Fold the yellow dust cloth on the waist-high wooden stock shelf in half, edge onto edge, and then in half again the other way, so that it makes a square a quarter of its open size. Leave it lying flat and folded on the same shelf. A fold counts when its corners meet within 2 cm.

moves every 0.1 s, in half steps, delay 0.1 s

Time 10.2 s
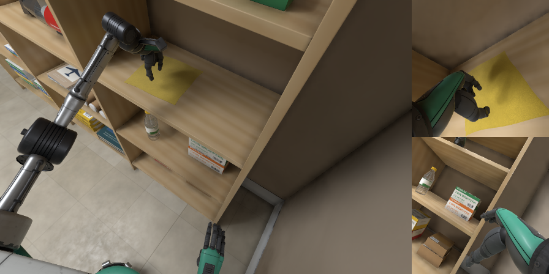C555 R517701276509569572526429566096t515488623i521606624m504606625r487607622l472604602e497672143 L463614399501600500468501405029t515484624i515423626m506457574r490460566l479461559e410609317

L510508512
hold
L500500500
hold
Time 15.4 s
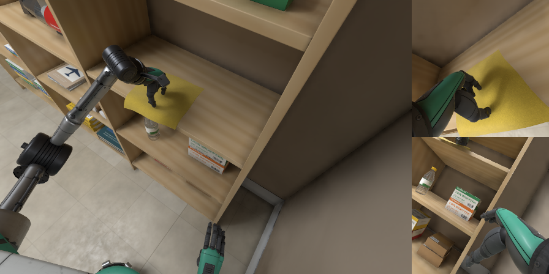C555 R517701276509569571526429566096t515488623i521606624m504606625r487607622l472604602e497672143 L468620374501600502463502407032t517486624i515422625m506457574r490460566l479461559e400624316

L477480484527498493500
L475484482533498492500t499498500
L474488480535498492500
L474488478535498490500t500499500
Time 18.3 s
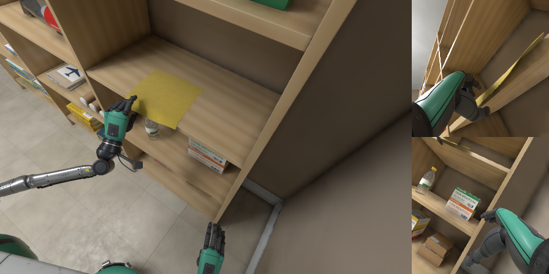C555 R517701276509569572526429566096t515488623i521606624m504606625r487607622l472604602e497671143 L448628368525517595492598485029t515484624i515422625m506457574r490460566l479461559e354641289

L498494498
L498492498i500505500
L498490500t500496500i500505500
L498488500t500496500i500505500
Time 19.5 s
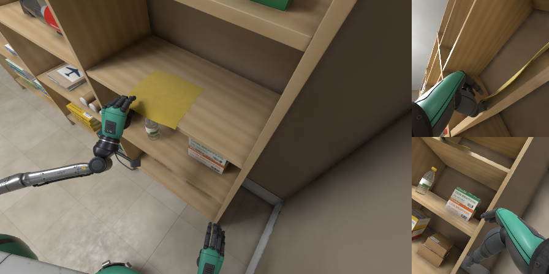C555 R517701276509569572526429566096t515488623i521606624m504606625r487607622l472604602e497671143 L448624368525517595492598485007t515470624i516440626m506457574r490460566l479461559e353639289

Lt499495500i500506500
Lt500495500i501506499
Lt500495500i501507499
Lt500495500i501506499
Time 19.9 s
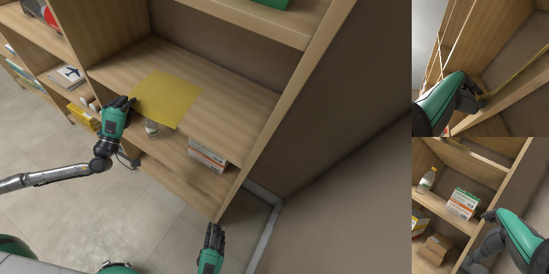C555 R517701276509569572526429566096t515488623i521606624m504606625r487607622l472604602e497671143 L448624368525517595493599485000t515464625i516447626m506457574r490460566l479461559e353639289

Lt500494500
Lt500493500
Lt500493499i500503499
Lt501490497i501507498m500500499r500500499l500500499
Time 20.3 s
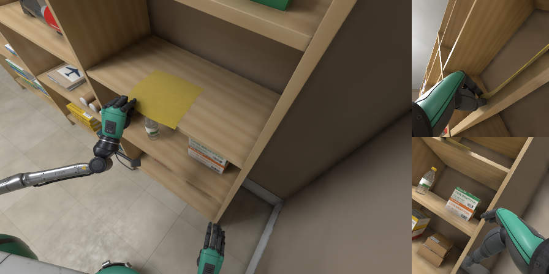C555 R517701276509569572526429566096t515488623i521606624m504606625r487607622l472604602e497671143 L448624368525517595492599485000t515463626i517449626m506457574r490460566l479461559e353639289

Lt501485495i502512496m500500497r500500497l500500498
Lt502483494i503514495l500500497
Lm500500497r500500497
Lm500500497r500500497l501499497
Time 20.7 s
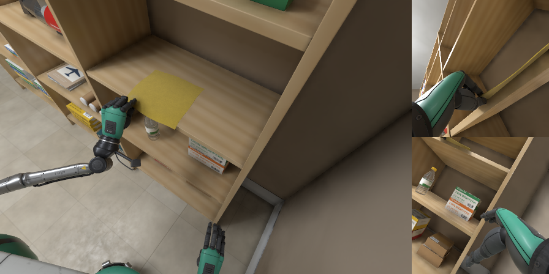C555 R517701276509569572526429566096t515488623i521606624m504606625r487607622l472604602e497671143 L448624368525517595492599485000t515461626i518449626m506456572r490460564l479461557e353639289

Lm500500497r500500497
Lm500500497r500500497l501499498
Li498513495m500500497r500500497l500500498
Lm500500497l500500498
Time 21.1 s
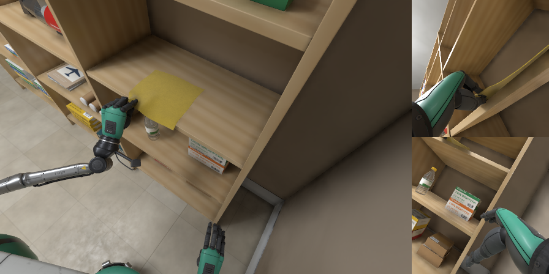C555 R517701276509569572526429566096t515488623i521606624m504606625r487607622l472604602e497671143 L448624368525517595492599485000t514459625i521451625m506456568r491460560l479460554e353639289

Lm500500497r499499498l500500498
Lm500500497l500499498
Lm500499498r500499499
Lr500499499
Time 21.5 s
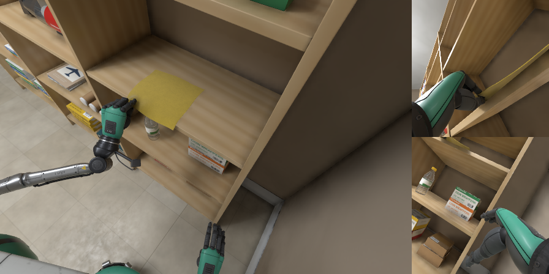C555 R517701276509569572526429566096t515488623i521606624m504606625r487607622l472604602e497671143 L448624368525517595492599485000t511459625i517450625m506456564r490459558l479460552e353639289

Lm500499499r500499499l500499499
hold
L500498500498500500500r500499499
L500492500492500503500r500498499
L500486502485500507500
L503480506477500510500
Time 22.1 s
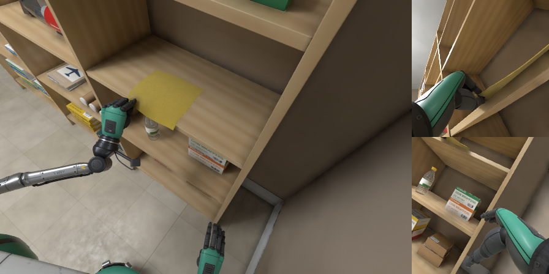C555 R517701276509569572526429566096t515488623i521606624m504606625r487607622l472604602e497672143 L448623368525519595491598482000t511459625i517450625m506455563r490458556l478458551e353638289

L503478508472500513500
L503476508468500516500
L506476509466500516500
L506476511466500516500
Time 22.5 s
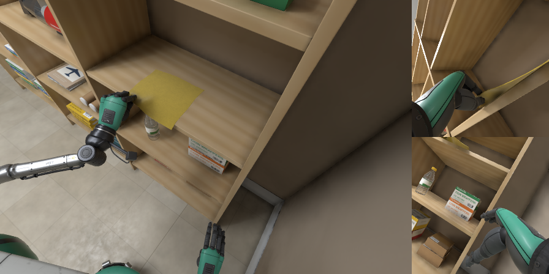C555 R517701276509569572526429566096t515488623i521606624m504606625r487607622l472604602e497671143 L448620370521540589482591464000t511459625i517450625m506455563r490457556l478458550e352631292

L505480515466500514500
L505482517466500514500
L507482517466500516500
L509482517468500516500
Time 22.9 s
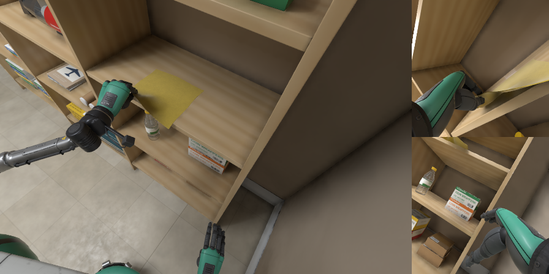C555 R517701276509569572526429566096t515488623i521606624m504606625r487607622l472604602e497671143 L449616373515562577472577443000t511458624i517450625m506455563r490457556l478458550e356629297

L507482517468500514500
L508484521466500514500
L510484523466502514500
L511486528468502514500
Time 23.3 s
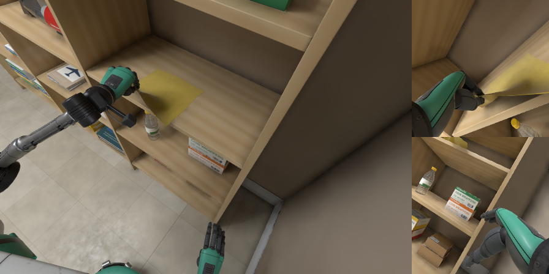C555 R517701276509569572526429566096t515488623i521606624m504606625r487607622l472604602e497671143 L451613376506580559464557426000t511458624i517450625m506455563r490457556l478458550e368630306

L512488534468500514500
L515490538468500516500
L518490542470500515500
L518494546474500513500
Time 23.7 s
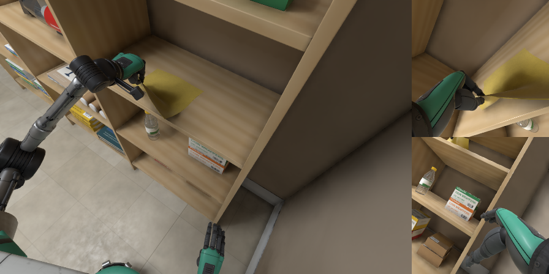C555 R517701276509569572526429566096t515488623i521606624m504606625r487607622l472604602e497671143 L454611383496593538457532416000t510458624i517450625m506455563r490457556l478458550e385625314

L519496549481500507500t506487496
L522502555492500503500
L523508561
L521512563506498499500
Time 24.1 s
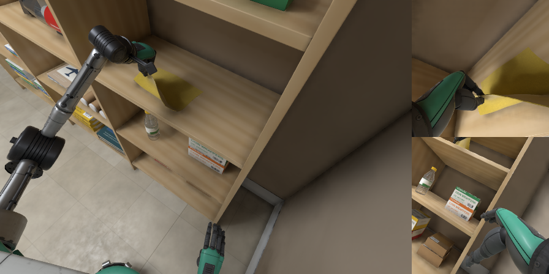C555 R517701276509569572526429566096t515488623i521606624m504606625r487607622l472604602e497671143 L458610393489597523455516412000t510457624i517450625m506455563r490457556l478458550e400617317

L521516563509498496500
L519518560511498494500
L517522552511498494500
L514522544511500496500
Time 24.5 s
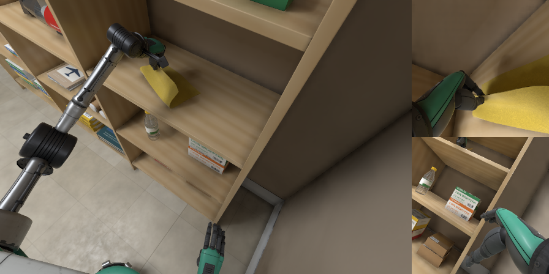C555 R517701276509569572526429566096t515488623i521606624m504606625r487607622l472604602e497671143 L464613406490596527456520413000t510457624i517450625m506455563r490457556l478458550e408614317

L513522538509500496500
L507520529508498497500
L505516519
L502510512504500499500
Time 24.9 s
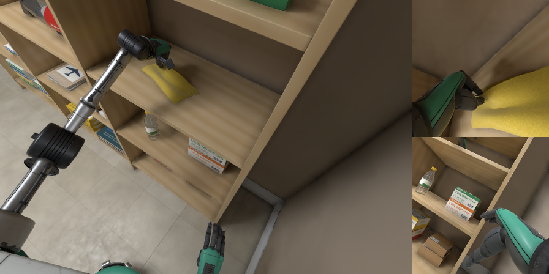C555 R517701276509569572526429566096t515488623i521606624m504606625r487607622l472604602e497671143 L467618414493595532456526414000t510458624i517450625m506455563r490457556l478458550e413614317

hold
hold
hold
hold
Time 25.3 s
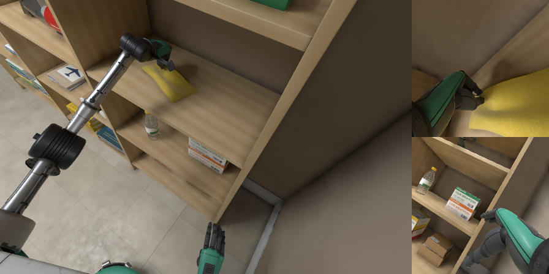C555 R517701276509569572526429566096t515488623i521606624m504606625r487607622l472604602e497671143 L468619415493594533456527414000t510458624i517450625m506455563r490457556l478458550e413614317

hold
L502498502t506495498i501505498m500500502r499501502l500501501
L505500503t505512500i499488501m500501507r500502506l501502505
L505500505t505525501i498475501m500500508r500502505l501502507
L503500506t505525500i498473499m500500506r500502507l500501505
L503496504i498482499r500501505
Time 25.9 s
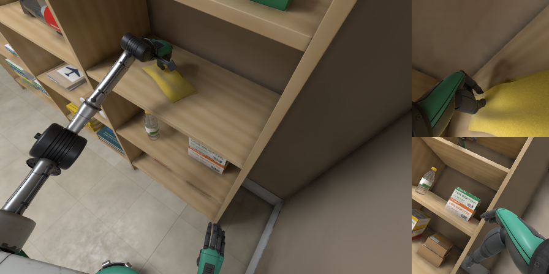C555 R517701276509569572526429566096t515488623i521606624m504606625r487607622l472604602e497671143 L468619416493594533457527414005t514468625i516440626m506456569r490459561l479460555e415613317

L502486502t500506499i499493499m500500502l500500502
L504476499t500501500m500501503r500500502
L503470493498494498500m500501503
L503470485493490497500l501500501
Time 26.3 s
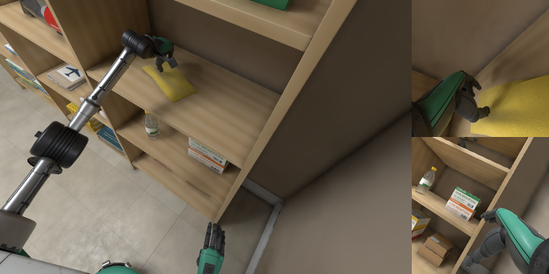C555 R517701276509569572526429566096t515488623i521606624m504606625r487607622l472604602e497671143 L469616417493594533457527414030t515484624i515422625m506456572r490460566l478461558e416611316

L508478478491484494500
L514488473486478492500
L517492471484474493500
L519496468484472493500
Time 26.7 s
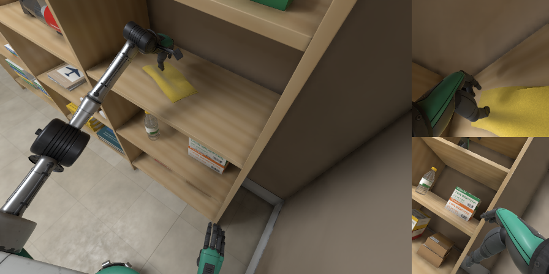C555 R517701276509569572526429566096t515488623i521606624m504606625r487607622l472604602e497672143 L471612412494596526468522408029t515484624i515422625m506457574r490460566l479461559e420607316

L518498466484472491500
L518498466482474491500
L517498469483474493500
L517496471484474493500
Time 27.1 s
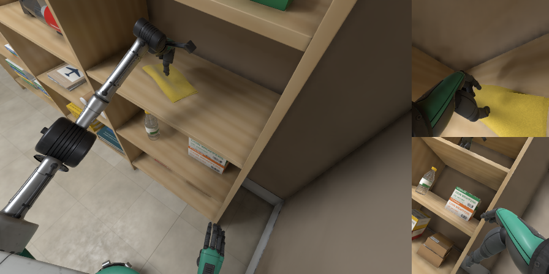C555 R517701276509569572526429566096t515488623i521606624m504606625r487607622l472604602e497672143 L474612405496599512489512401029t515484624i515422625m506457574r490460566l479461559e426603314

L516498475487478494500
L511498480489484496500
L506498489
hold
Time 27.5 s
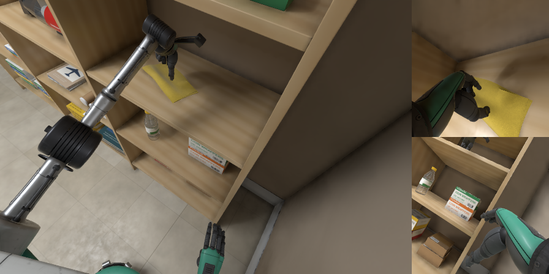C555 R517701276509569572526429566096t515488623i521606624m504606625r487607622l472604602e497671143 L478611399500600502506502400029t515484624i515422625m506457574r490460566l479461559e432597311

L498500500500500500500
hold
hold
L498510500
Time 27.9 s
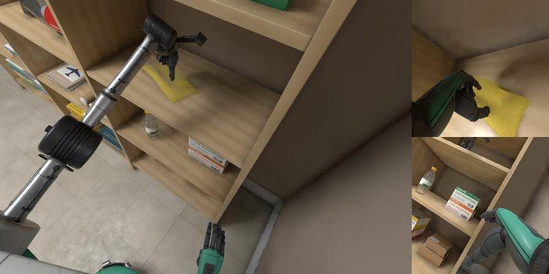C555 R517701276509569572526429566096t515488623i521606624m504606625r487607622l472604602e497671143 L478611398500600501507501400029t515484624i515422625m506457574r490460566l479461559e432597310

L496522501
L494530503
L496530503
L498526500
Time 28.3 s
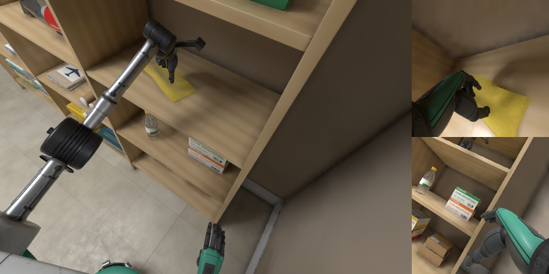C555 R517701276509569571526429566096t515488623i521606624m504606625r487607622l472604602e497671143 L477616399500600501507501400029t515484624i515422625m506457574r490460566l479461559e430602312

L498520498
L500514498e487510504
L500512500
hold
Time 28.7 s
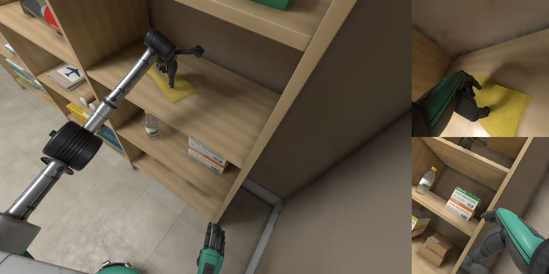C555 R517701276509569572526429566096t515488623i521606624m504606625r487607622l472604602e497671143 L477621399500600501507501400029t515484624i515422625m506457574r490460566l479461559e428606313

hold
hold
L500502500i501501501
L498502498500502500500
L497504496500506500500
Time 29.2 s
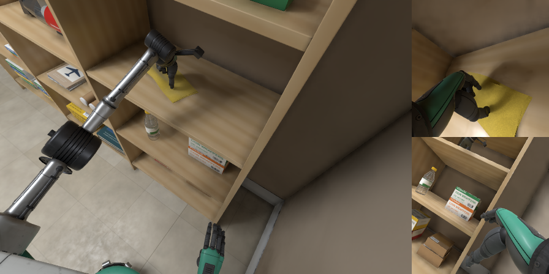C555 R517701276509569572526429566096t515488623i521606624m504606625r487607622l472604602e497671143 L477621399500600501507501400029t515484624i515422625m506457574r490460566l479461559e427606314

L494506491500516500500
L490506488498524498500
L487506484498530498500
L487506482498534500500
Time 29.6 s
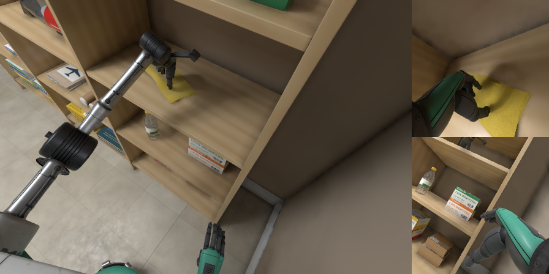C555 R517701276508569572526429566096t515488623i521606624m504606625r487607622l472604602e497671143 L476621397500600502496502400029t515483624i515421626m506457574r490460566l479461559e422610315

L487506482498534500500i500503499
L487506482498534500500
L485506482496536501500i500504499
L485506484498536500500t499502500
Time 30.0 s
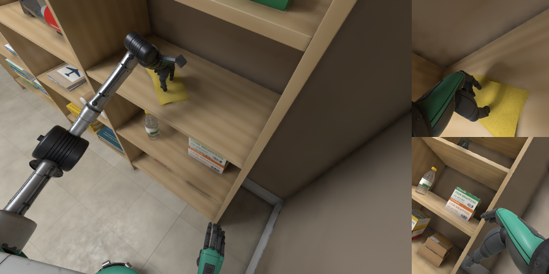C555 R517701276508569572526429566096t515488623i521606624m504606625r487607622l472604602e497671143 L473621394501600502471502404028t516483624i515422625m506457574r490460566l479461559e414616317

L485506484498536500500
L485506484498536500500
L485506484498536500500
L485506486498534500500
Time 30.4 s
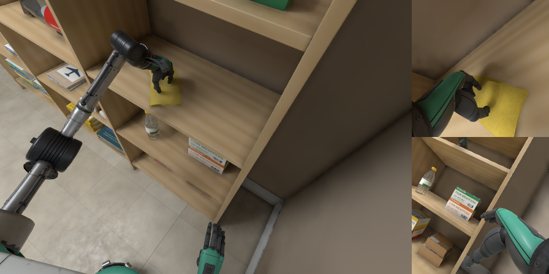C555 R517701276508569572526429566096t515488623i521606624m504606625r487607622l472604602e497671143 L470622390501600501447501415028t515483624i515423625m506457574r490460566l479461559e409619317

L485506486500534500500t499502501i500501501
L485506486500536500500
L485506486498536500500
L485508486498536500500t499503500
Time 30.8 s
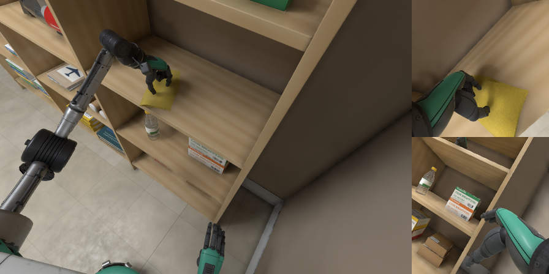C555 R517701276509569572526429566096t515488623i521606624m504606625r487607622l472604602e497671143 L468622387501600502427502432028t515483625i515423626m506457574r490460566l479461559e405620317

L485508486498536500500
L483508485498534500500
L482506481498530500500
L484506476498524500500
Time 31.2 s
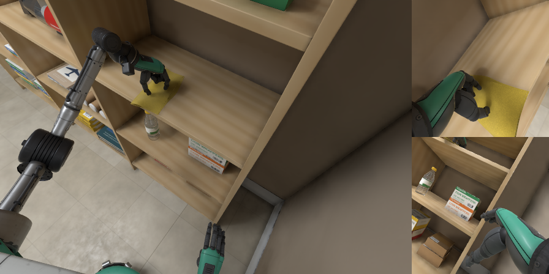C555 R517701276509569572526429566096t515488623i521606624m504606625r487607622l472604602e497671143 L465622384501600501412502453029t515484625i514422626m506457574r490460566l479461559e403620317

L485506474498516500500i501502499
L486506476
L491506485
Lt502502500
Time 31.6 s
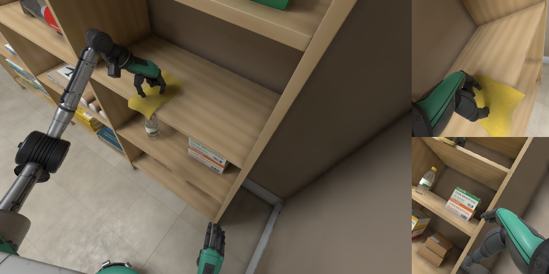C555 R517701276508569572526429566096t515488623i521606624m504606625r487607622l472604602e497671143 L462622379501600501407501464029t513484624i515424625m506457574r490460566l479461559e400622317

hold
Lt503501500
L498506498500502500500
hold
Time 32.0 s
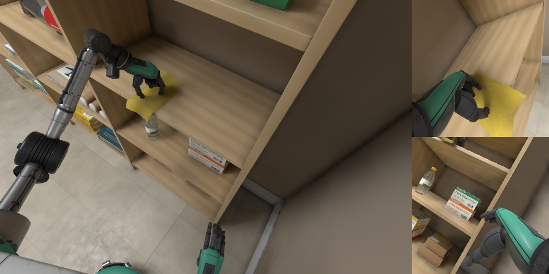C555 R517701276509569572526429566096t515488623i521606624m504606625r487607622l472604602e497671143 L461622379501600500407501464029t514485624i515424625m506457574r490460566l479461559e400622317

Li500500501
L500506500
Lt503501501
L500500500
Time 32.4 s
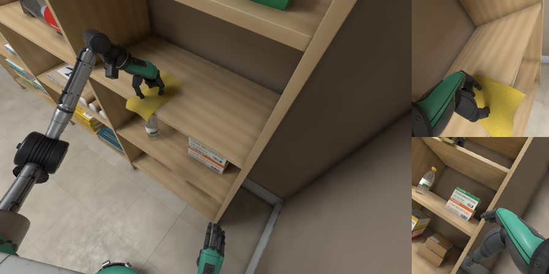C555 R517701276509569572526429566096t515488623i521606624m504606625r487607622l472604602e497671143 L461622378501600501407501464029t515485624i515424626m506457574r490460566l479461559e399623316

L500488498500498500500t502500500i500499500
L497478494504496497500
L492472489510494490500t499499500
L489478484516490485500
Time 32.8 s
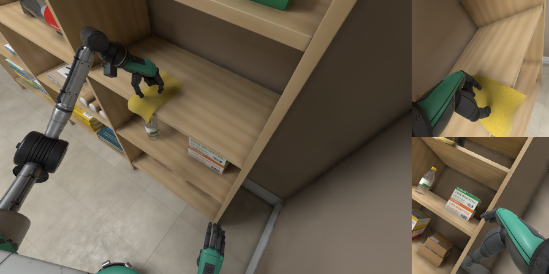C555 R517701276508569572526429566096t515488623i521606624m504606625r487607622l472604602e497672143 L461618378503600503407504463030t517485624i515423626m506457574r490460566l479461559e399622317

L486484480519486482500t498499500
L486490478523486480500
L486490478523486480500
L486490476523486480500
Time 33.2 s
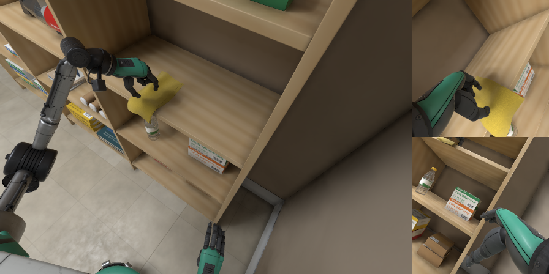C555 R517701276508569572526429566096t515488623i521606624m504606625r487607622l472604602e497671143 L459615374517597519413523456029t515484625i515423626m506457574r490460566l479461559e389631313

L486492476522486478500
L486492476522486478500
L486492478523486480500
L488496476523486480500
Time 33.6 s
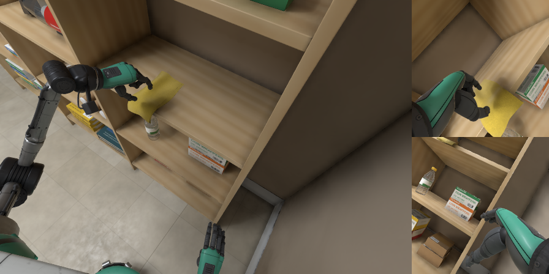C555 R517701276508569572526429566096t515488623i521606624m504606625r487607622l472604602e497671143 L456613370530588537424545453029t515484625i515423626m506457574r490460566l479461559e378640306

L488500476523486480500
L487506474523486480500
L485510474523484480500
L485514472524484477500
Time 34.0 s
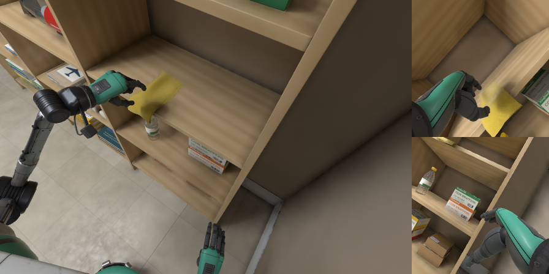C555 R517701276508569572526429566096t515488623i521606624m504606625r487607622l472604602e497671143 L453613365538574555439565455029t515483625i515423626m506457574r490460566l479461559e371651296

L485514472525486479500
L485516472523486480500
L485516474523484480500
L485518474523484480500
